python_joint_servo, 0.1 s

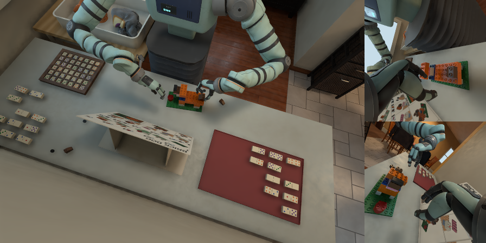R joints 47 43 -54 118 77 -54 14, 382 9 885, -1 27 -96, 28 92 26, 30, tips 12 18 105, 17 61 106, 3 61 105. L joints 13 56 -13 129 121 -96 -51, 323 198 887, 28 -17 -95, 50 86 -1, 25, tips 13 -14 104, 12 -65 105, 5 -37 62. Torso joints 248. Base. Camera 777 199 1597, -39 -6 -92, -30 95 6
right.servo_j([0.819, 0.756, -0.951, 2.066, 1.351, -0.941, 0.241])
right.gripper.move(0.030)
right.move_thumb(0.012, 0.018, 0.105)
right.move_index(0.017, 0.061, 0.106)
right.move_middle(0.003, 0.061, 0.105)
left.servo_j([0.236, 0.969, -0.230, 2.246, 2.107, -1.682, -0.894])
left.gripper.move(0.025)
left.move_thumb(0.013, -0.014, 0.104)
left.move_index(0.012, -0.065, 0.105)
left.move_middle(0.005, -0.037, 0.062)
torso.move(0.248)
base.move(0.000, 0.000, 0.000)

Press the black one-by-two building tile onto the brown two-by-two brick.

right.servo_j([0.881, 0.741, -0.993, 2.083, 1.458, -0.970, 0.169])
right.move_thumb(0.013, 0.018, 0.105)
left.servo_j([0.154, 0.985, -0.159, 2.254, 2.052, -1.624, -0.863])
left.gripper.move(0.024)
left.move_thumb(0.012, -0.013, 0.104)
